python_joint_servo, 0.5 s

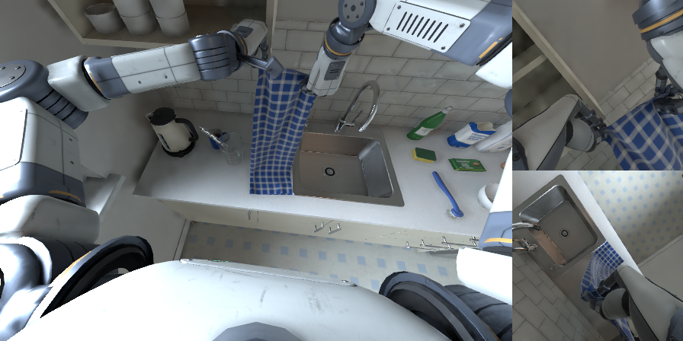R joints 107 30 -102 81 95 -75 -145, 576 -103 1406, 79 22 -58, -55 -16 -82, 0, tips 14 39 125, 22 50 125, 3 48 126, -13 47 122, -27 49 109. L joints 90 41 -87 109 25 -56 74, 578 50 1447, 55 -15 -82, -79 21 -57, 0, tips 17 -36 124, 23 -49 125, 4 -47 126, -13 -47 122, -28 -49 109. Torso joints 933. Head 7 61. Camera 105 8 1706, 47 6 -88, 12 -99 0
right.servo_j([1.876, 0.519, -1.783, 1.419, 1.656, -1.301, -2.524])
right.gripper.move(0.000)
right.move_thumb(0.014, 0.039, 0.125)
right.move_index(0.022, 0.050, 0.125)
right.move_middle(0.003, 0.048, 0.126)
right.move_ring(-0.013, 0.047, 0.122)
right.move_little(-0.027, 0.049, 0.109)
left.servo_j([1.575, 0.724, -1.525, 1.908, 0.440, -0.974, 1.287])
left.gripper.move(0.000)
left.move_thumb(0.017, -0.036, 0.124)
left.move_index(0.023, -0.049, 0.125)
left.move_middle(0.004, -0.047, 0.126)
left.move_ring(-0.013, -0.047, 0.122)
left.move_little(-0.028, -0.049, 0.109)
torso.move(0.933)
head.move(0.119, 1.073)

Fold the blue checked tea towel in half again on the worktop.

right.servo_j([1.890, 0.591, -1.795, 1.477, 1.637, -1.325, -2.444])
right.move_thumb(0.018, 0.067, 0.112)
right.move_index(0.019, 0.034, 0.118)
right.move_middle(0.005, 0.040, 0.122)
left.servo_j([1.566, 0.631, -1.540, 1.830, 0.393, -0.935, 1.308])
left.move_thumb(0.018, -0.060, 0.115)
left.move_index(0.019, -0.036, 0.120)
left.move_middle(0.005, -0.040, 0.122)
